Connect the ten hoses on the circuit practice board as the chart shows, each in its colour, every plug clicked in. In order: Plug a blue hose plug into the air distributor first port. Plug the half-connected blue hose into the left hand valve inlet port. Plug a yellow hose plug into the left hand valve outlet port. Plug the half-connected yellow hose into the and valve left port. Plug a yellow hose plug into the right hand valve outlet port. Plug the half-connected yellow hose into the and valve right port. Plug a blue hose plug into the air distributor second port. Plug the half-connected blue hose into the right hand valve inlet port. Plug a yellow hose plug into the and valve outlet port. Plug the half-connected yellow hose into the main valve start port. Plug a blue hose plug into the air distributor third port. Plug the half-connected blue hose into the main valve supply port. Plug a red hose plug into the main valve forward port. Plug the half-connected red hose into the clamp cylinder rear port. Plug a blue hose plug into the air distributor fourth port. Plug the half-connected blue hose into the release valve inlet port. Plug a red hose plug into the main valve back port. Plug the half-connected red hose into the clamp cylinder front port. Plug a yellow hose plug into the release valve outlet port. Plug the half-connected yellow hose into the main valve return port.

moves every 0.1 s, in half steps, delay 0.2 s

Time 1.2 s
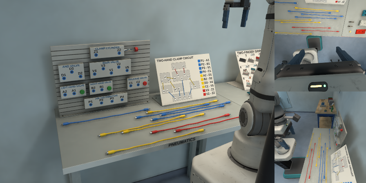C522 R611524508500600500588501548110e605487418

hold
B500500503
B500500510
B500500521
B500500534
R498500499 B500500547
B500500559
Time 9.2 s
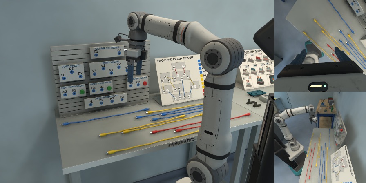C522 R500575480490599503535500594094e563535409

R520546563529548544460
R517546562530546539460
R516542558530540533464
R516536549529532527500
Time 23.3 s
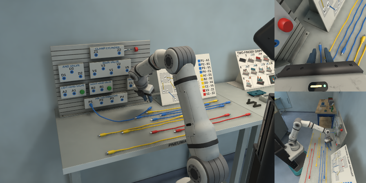C522 R520635555531585543581500441027e541548453

R505542511512500490500
R507538509
R505532509
R506524507
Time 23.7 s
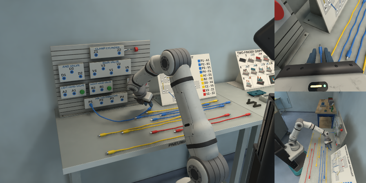C522 R522644557537577552581500442027e538550456

R504516505
R502506501
R500502500
hold
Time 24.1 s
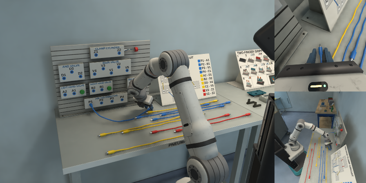C522 R523648558537577552581500442027e537552458

R500500500500500500473
hold
hold
hold
hold
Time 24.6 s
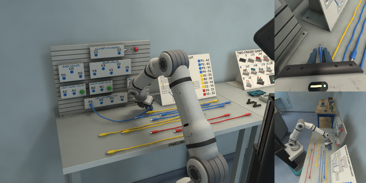C522 R523648558537577552581500442020e537552459

hold
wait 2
R493482496500496500500
R483464490500494500500
R457450481501488502500
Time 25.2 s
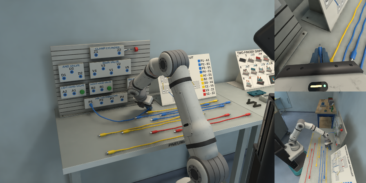C522 R523648558537577552581500442012e537552459

R432448472500482500500
R408450462500474500500
R392454456500468500500
R384460452498466501500
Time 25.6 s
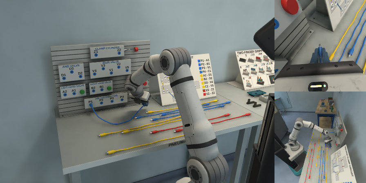C522 R514639555532577555586500449012e537549452

R382464450498466501500
R381468446499464502500
R380470445501462502500
R379470447500462500500
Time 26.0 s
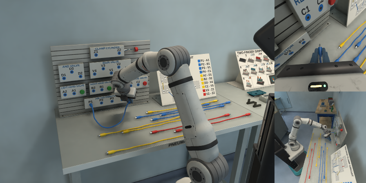C522 R490631544519577561596500471012e533546444

R376470452500462500500
R377470454498464501500
R381470453501464502500
R389472454501468502500
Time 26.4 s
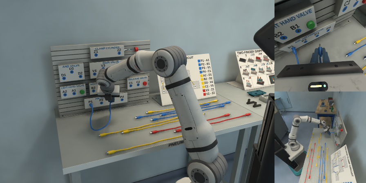C522 R464624533501577564600500498012e529546438

R397472459501470502500
R409474465500474500500
R421480472500478500500
R434486486501484502500
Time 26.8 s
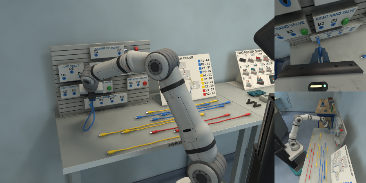C522 R440618524486577562598500522012e522548436

R445492497501486502500
R461496509
R477500513500496500500
R490500509
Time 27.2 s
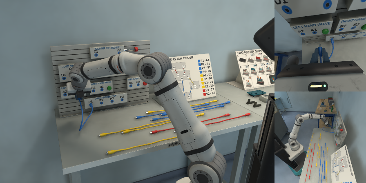C522 R426615520478577560594500535012e516551437

hold
hold
hold
hold
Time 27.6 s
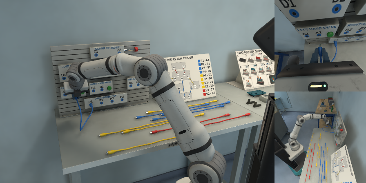C522 R422615522477577560593500536012e514553439

hold
R495498512498500501500
R490498524
R489500528498500499500
R490500524
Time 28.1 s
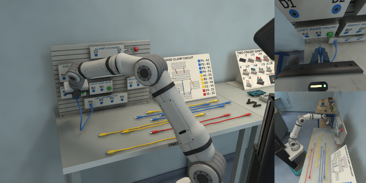C522 R422615522477577559593500536012e513554439

R491500519
R493500519
R494498516
R494498514
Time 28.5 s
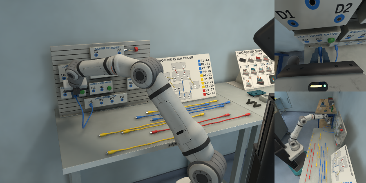C522 R420615528477578558593500536012e510557443

R495500512
R496502509
R500500506
hold
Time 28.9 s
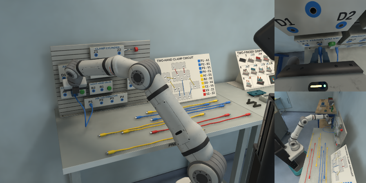C522 R419615531477578558593500536012e509559445

hold
hold
R498500507
R497500511
R496500514
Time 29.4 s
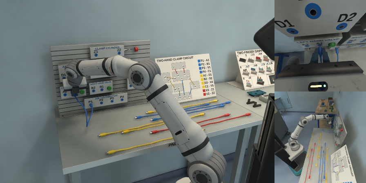C522 R418615531477578558593500537012e508560445

R496498516
R495498518
R495498518
hold
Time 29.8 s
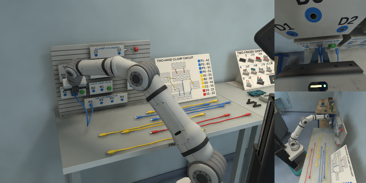C522 R418615532478579558593500536012e507561446

hold
R497500511
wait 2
R498500509
R499500504502500501515
hold
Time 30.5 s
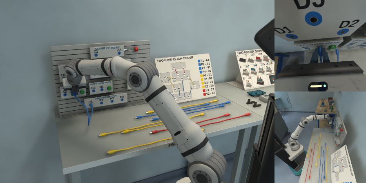C522 R418615533478579557593500536012e507562447

hold
hold
hold
hold
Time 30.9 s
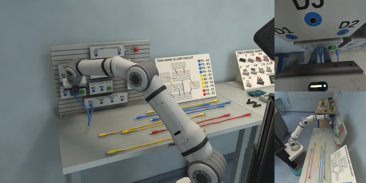C522 R417615534477578558593500536024e507562447

R501496498
R507484488500496500500
R516472477498492501500
R535468463495478497500
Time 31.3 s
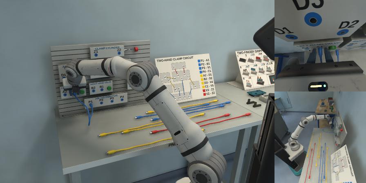C522 R418614534477578558593500537027e507561447

R555472451493462496500
R576486445490448493500
R590502443489440491500
R599520447490436488500
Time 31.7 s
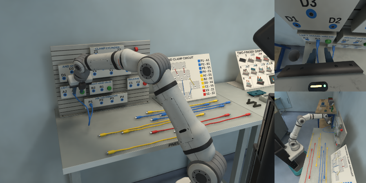C522 R426608525468581550584500555027e517553442

R608530449493436490500
R613536451495438489500
R612540454495438491500
R609542452496438493500
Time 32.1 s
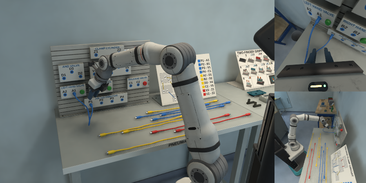C522 R448613513456586527551498586027e536542434

R605544452496438493500
R598542449496440495500
R588540452496444495500
R578534459499450496500
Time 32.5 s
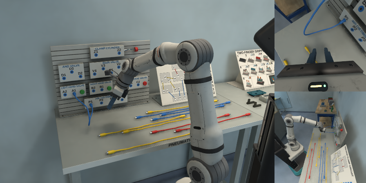C522 R471621503453588505508498600027e548538429

R568530468499456496500
R557524475497464497500
R546520481498470499500
R533514484499478498500
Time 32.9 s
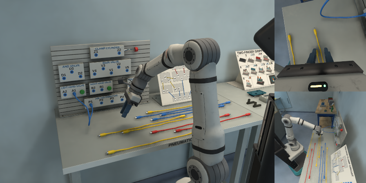C522 R486628495456589489474499596027e553537427

R522510490499486498500
hold
hold
hold
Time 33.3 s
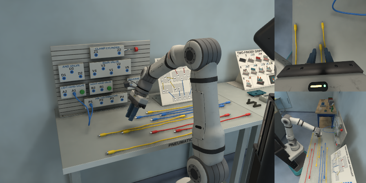C522 R493631492458589482460500592027e554537428

hold
R498516501494500510500
R493532498491500521500
R491542498489500526500
R489538497489500526500
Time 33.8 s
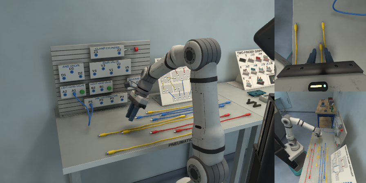C522 R493632492456588481460500592027e553537429

R489540497493502519500
R489540497496502509500
R490532494
R493524496
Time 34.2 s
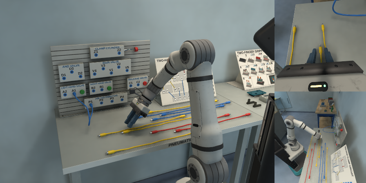C522 R490641492442578475460500592027e552540437

R503512487
R509504479
R507504488
R502510499
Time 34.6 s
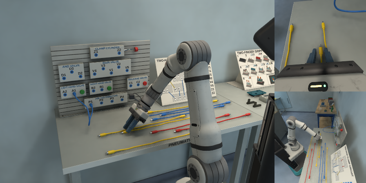C522 R489646490441577474461500592027e550541440

R497512505
R499506502
R500502500
hold
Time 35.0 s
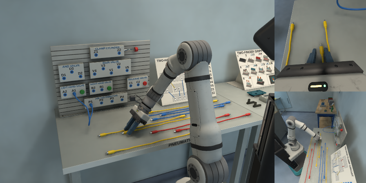C522 R490648489441577475461500592027e551541440

R500500500500500500473
hold
hold
hold
hold
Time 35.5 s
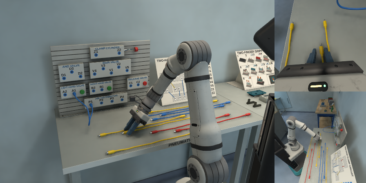C522 R490648489441577475461500592026e550541440

hold
hold
hold
R492482500500502500500
R484462501501508498500
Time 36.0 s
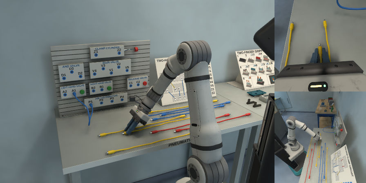C522 R490648489441577475461500592013e550541440

R465444500501518496500
R444436499500530494500
R420428504502542491500
R408420505502550491500
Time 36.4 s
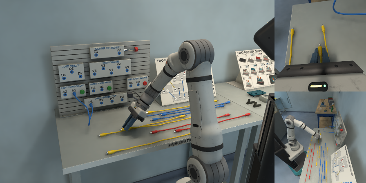C522 R486641489441578479467500594013e551539434

R404416506500556494500
R404416506499558498500
R405422508500558500500
R403432511501556502500
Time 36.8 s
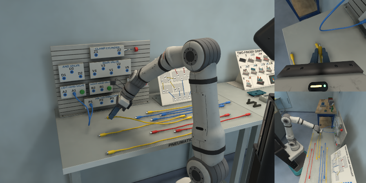C522 R468625490443582500501501600013e552536423

R397450519499556502500
R391464527499556504500
R390480537501558504500
R395492546501558504500
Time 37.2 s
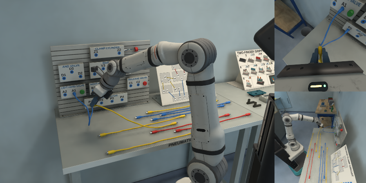C522 R447611493447582523541501591013e546537422

R410506550504556505500
R427518552505552505500
R447520546507546504500
R457520547507538502500
